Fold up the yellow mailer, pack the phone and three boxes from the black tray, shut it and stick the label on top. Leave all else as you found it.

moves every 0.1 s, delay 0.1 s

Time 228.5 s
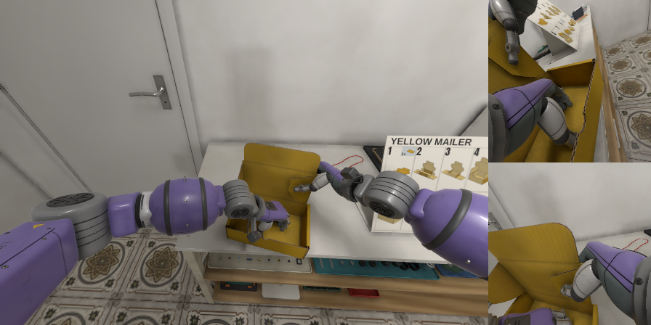C542 R540601340430569519526500597004t515527624i520546624m504547623r488547621e615562250 L522635322501600498410500457057t515492624i521420625m504420624r487418622e430572291

L497503498t501493500i500500501
Ri498485492 L498499498t500496500
R498501503500498500500t502524492m500496498 L498497501499497500500i500499500
R493502508500493500500 L497497505499493500500t500503500i500498500m500499500
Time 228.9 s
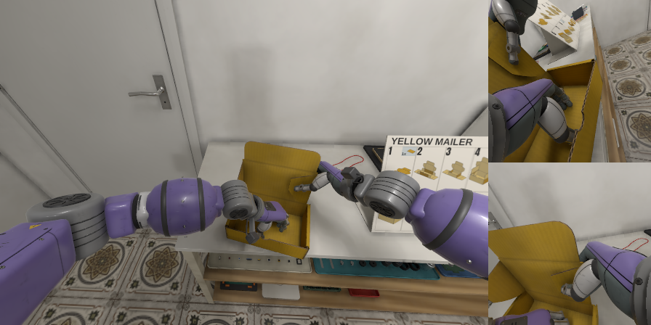C542 R539601341430569518525500597003t515529624i520547624m504547623r488546621e614562250 L521634321501600497410500455051t515486624i521420626m504419625r487418622e429572290

R488502513500489500500 L495499508500490500500m500499500
R486502515499489500500t500516495i499488494m501498499r500498499 L494500509500489499500
R486502517499489500500m501499499 L494500510500488499500
R487501517500489499500t499519494i499487494m501498499 L495500510500488500500e500502499
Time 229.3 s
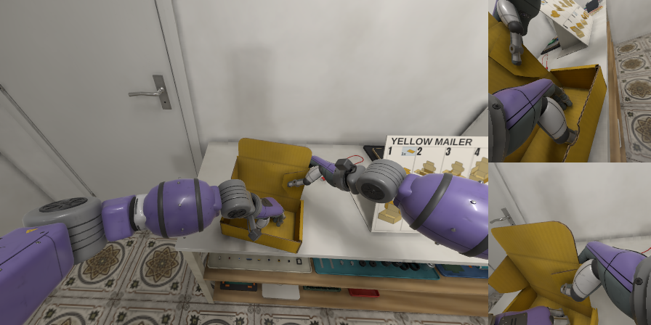C542 R534601346428569505509501600004t516528624i521547624m504546623r488545620e611559259 L519634325502600497419500442055t515488624i521418626m504418625r487418622e427574288

R487501517501489499500t499518495 L496500510500489500500
R486501517500489500500t499516495i499488495m500498499 L495500510500489500500
R485501517500489500500t499517495i499487494 L494501510500489500500
R485501515500489500500t499520494i500485493m500497498 L494501510500489500500
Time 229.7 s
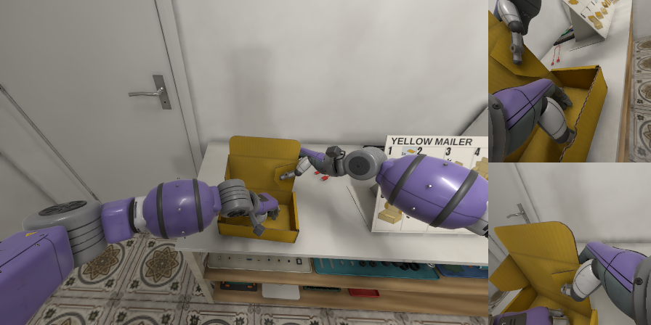C542 R528601353428569494492501600004t515528624i519547624m504547623r488544620e603559269 L516634329503600497430500429055t515488624i521418626m504418625r487418622e428575288

R485501514501489500500t500523492i499484492m500496498 L495501510500489500500
R485500515501488500500t498517495i498490496m500498499r500499500 L495501510500489501500
R484500515500488500500 L494499511500489501500
R483500515500489500500 L494500511500488500500
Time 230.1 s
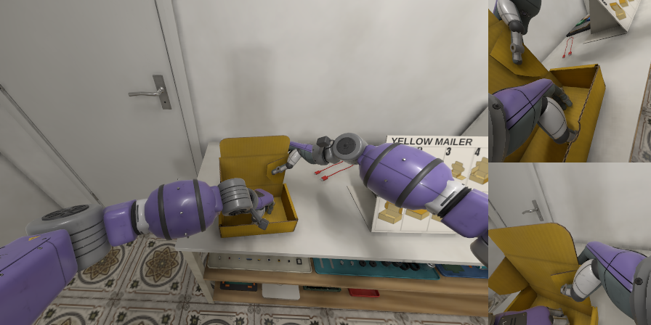C542 R521601359430569481474501597004t515528624i522547624m504547623r488545621e592563277 L514634334503600498443499418055t515488624i521418626m504418625r487418622e429577287

R487500511501492499500r501498499 L495503507500491500500
L498507502
R500500501500499500500 L500509500
R501500500 L501509500
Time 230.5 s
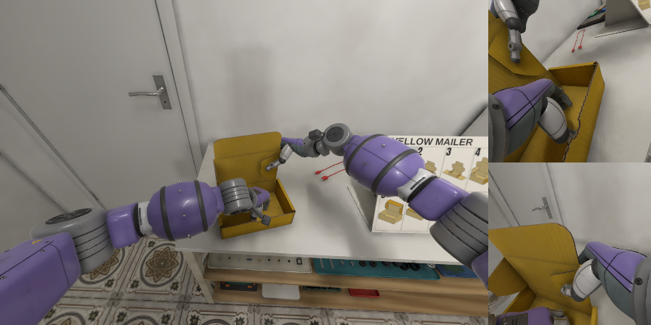C542 R518601362432570476467500594004t515528624i522547624m504547623r488545621e586563282 L513635336503600498450500414055t515488624i521419626m504419624r487418622e430578286

Ri498491496m500497498r500497498 L500510499
Lm500498501
Rt500520494i498489495m501496498 Li500498500m501497502
Rt499517495i498491496m501497498 Lt500498501i500497500m501496502
hold
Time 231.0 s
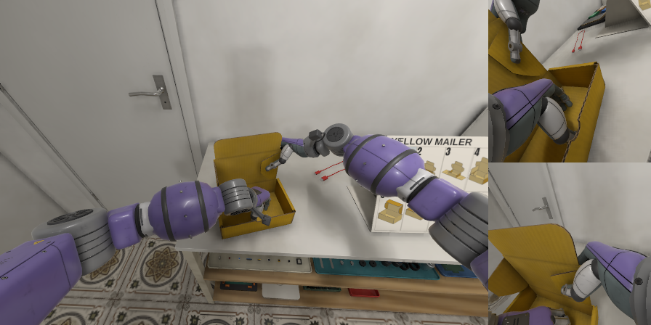C542 R518601362432570476467500594004t515527624i524546624m505546623r487545620e586563282 L513635336503600499450501414055t515490624i521419625m504420625r487418622e430579286

Rt499520494i496491496r501496498 Lm501495502
R504500500t500510498i499495498m500498499r501498499 L499510498i499500500
R511500498t501500500i502499500m500499500r500499500 Li500501500m501494502
R517499496t500499500i501501500m500501500r500501500e512496494 L499510498500500500500
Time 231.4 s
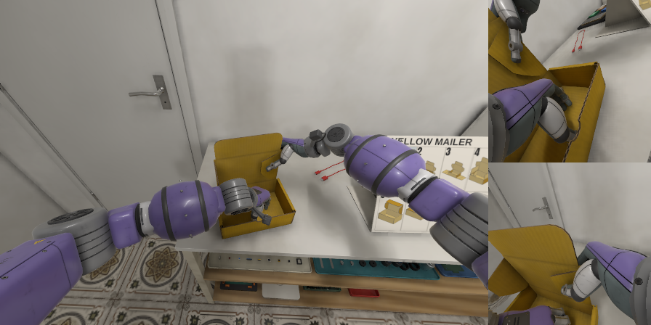C542 R520601361432570476467500594005t515527624i523547625m505547623r487546621e587563281 L514635336503600498450500414055t515488625i521417625m505419625r487418622e430578286

R520499496t500498500m500502500r500502500 Lt500499500
R521499496t500498500i501502501m500502500r500503500 Lm499495501
R522500497t500498500i502504501m500503500r500503500
R524499497500500499500t500495500i502514500m500511501r500510500 Lm498495501
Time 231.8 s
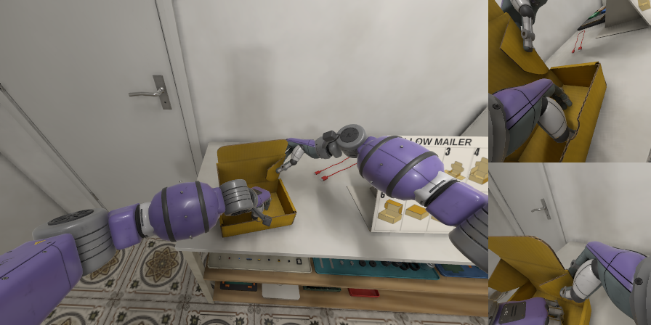C542 R528600359432570476467500594013t514523624i525550625m505551624r487549621e592562278 L514635336504600499450501414055t515487625i521418625m505418625r487418622e430579286

R526496496500501498500t501490500i499528499m500519501r500525501
R525487488501502495500t501487500i497532496m500525500r499527501 L497506499
R523472477503503489500t501485500i494531494m500520501r501518500 L497499499t501501500
R519463469503504486500t500484500i494522497m500520501r501514500 L498485499m499497502e495491504
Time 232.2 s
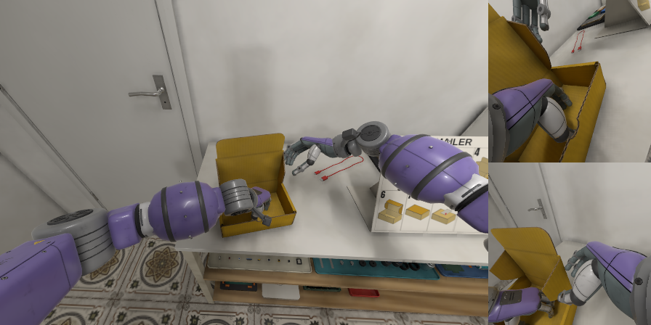C542 R538596355436574479470500595049t515512624i524579624m505573624r486574622e598560274 L513635336503600499450500414055t515487625i521418625m504416625r487418622e430579286

R517461466504505484500t500490500i498507502r501513499 L499466499m499499501e494484509
R507460466504506482500t500496500i500498504 L500454499m500503499e494481511
R491460468504507480500t500502500 L499452498m501504499e495480511
R477459470505507478500t500504500 L492456492
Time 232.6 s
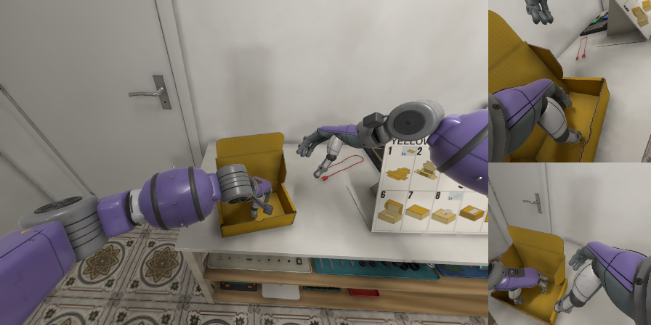C542 R542578340459591491480501598073t515501625i520590625m505588625r487589621e614542262 L513618335503600499450500413056t515488625i521418625m503416626r487418622e427571290

R470460471506507477500t500504500i501498500 L481468479
R467460470506508476500e478467531 L470479467
R466459470506508476500 L462487458
R474469477504506481500 L458492458
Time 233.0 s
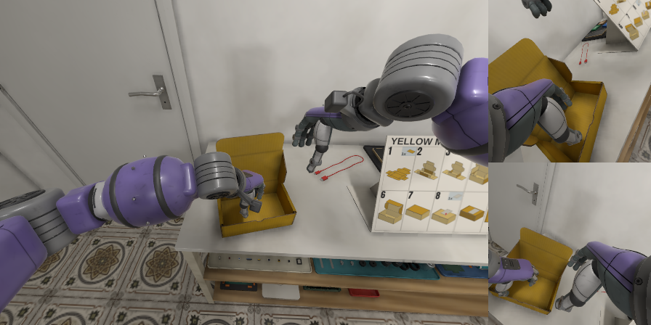C542 R531561327491600503491496600069t515504625i521588625m505588625r488589621e606529273 L501607322503600499450501413056t515488625i521418625m504417626r487418622e413567285

R487485489502503490500 L455495464500501500500
L450498477502502499500
L444500493504504498500e445470453
L438502503506505497500e448461447
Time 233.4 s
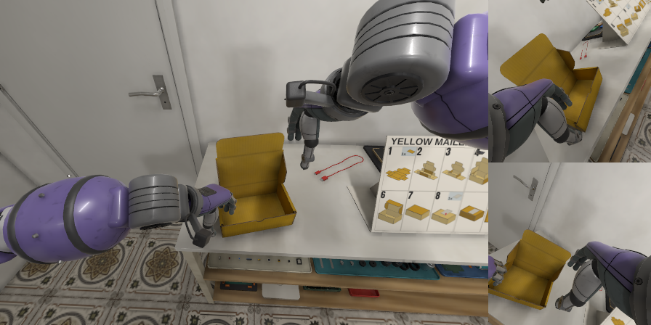C542 R528557324500600506494494600069t515504625i521588625m505588625r488589621e601525277 L480605312505600503447505415056t515488625i521418625m504417626r487418622e391559268

L436503507507505496500
L438503508507504496500
L439502509507504496500
L447502508506504496500
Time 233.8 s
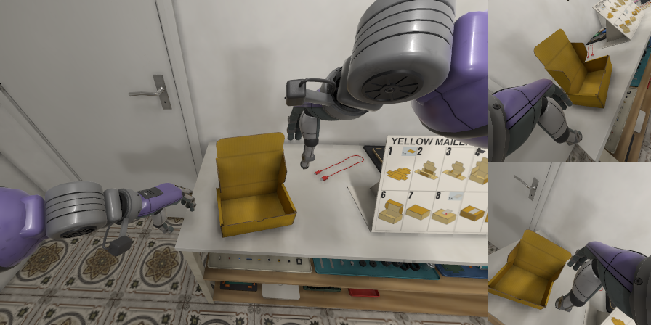C542 R528557324500600506494494600069t515504625i521588625m505588625r488589621e601525277 L453606316511599513442517420056t515488625i521418625m504417626r487418622e377542246

L456502507505503497500
L466503505504503498500
L470503505503503498500
L475502505503502499500
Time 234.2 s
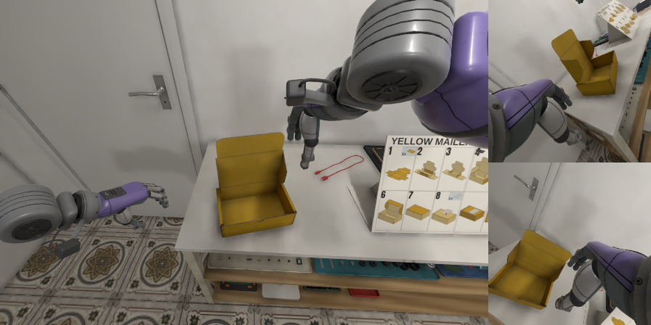C542 R528557324500600505494495600069t515504625i521588625m505588625r488589621e601525277 L437607318516597519439525424056t515488625i521418625m504417626r487418622e375535237

L487501503
L497500501500500500500
hold
hold
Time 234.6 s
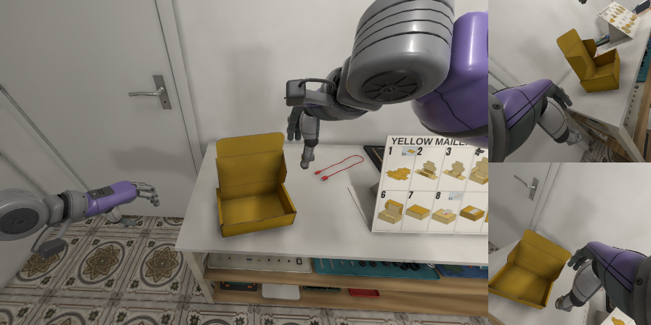C542 R528557324500600505494495600069t515504625i521588625m505588625r488589621e601525277 L434607319516597520439526425056t515488625i521418625m504417626r487418622e374534236

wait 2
R499500499 L500500499
hold
R499500499 L500500499
hold
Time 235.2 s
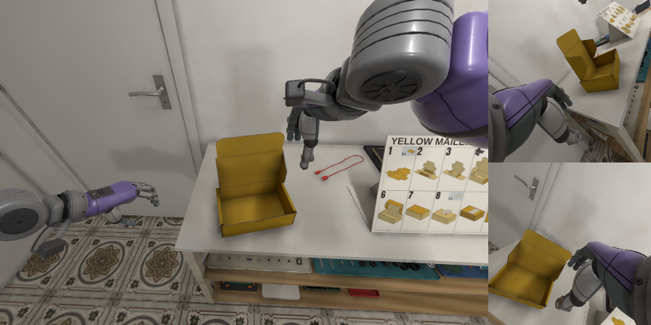C542 R527557324500600505494495600069t515504625i521588625m505588625r488589621e601525277 L434607319516597520439526425056t515488625i521418625m504417626r487418622e375534236

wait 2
B500499501
B499497502
B498495503
B498493505
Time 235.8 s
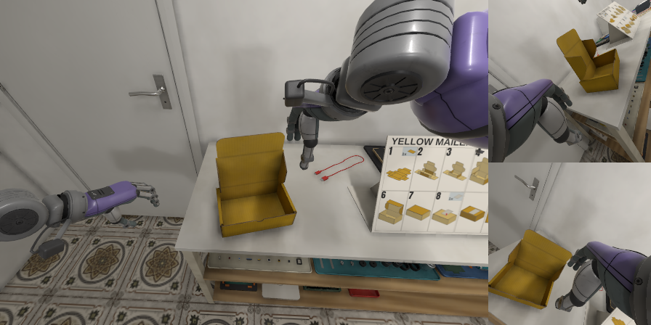C542 R527557324500600505494495600069t515504625i521588625m505588625r488589621e601525277 L434607319516597520439526425056t515488625i521418625m504417626r487418622e375534236

B497492507
B496490508
B496487509
B495485511
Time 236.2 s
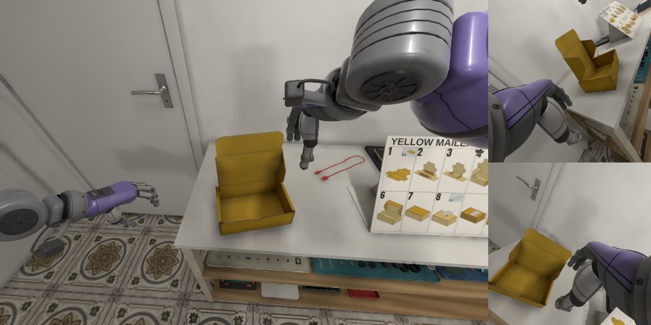C542 R527557324500600505494495600069t515504625i521588625m505588625r488589621e602525277 L434607319516597520439526425056t515488625i521418625m504417626r487418622e376534235

B494484512
B494482513
B494480515
R501500500 B493479516
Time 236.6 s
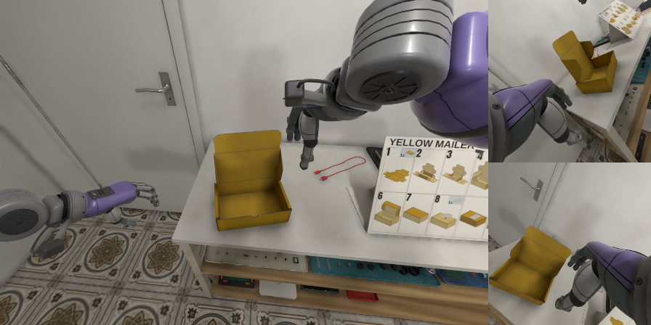C542 R527557324500600505494495600069t515504625i521588625m505588625r488589621e602525278 L434607319516597520439526425056t515488625i521418625m504417626r487418622e376534235

B492477518
B492475519
B491473520
B491472521
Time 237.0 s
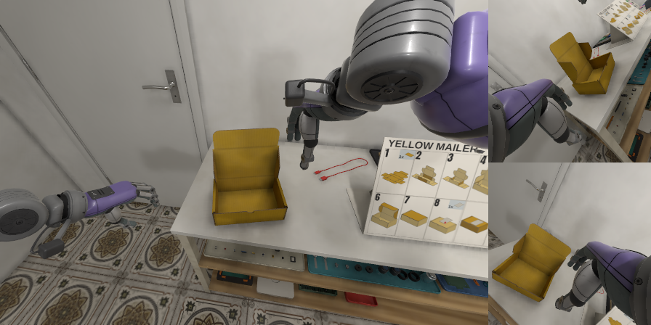C542 R527557324500600505494495600069t515504625i521588625m505588625r488589621e602525277 L434607319516597520439526425056t515488625i521418625m504417626r487418622e376534235

B490471522
B490469523
B490468524
B489466525
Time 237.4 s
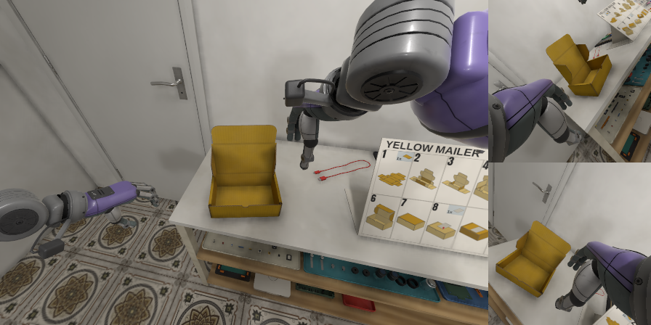C542 R527557324500600505494495600069t515504625i521588625m505588625r488589621e602525278 L434607319516597520439526425056t515488625i521418625m504417626r487418622e376534234

B489465525
B488464527
B488464528
B488463528
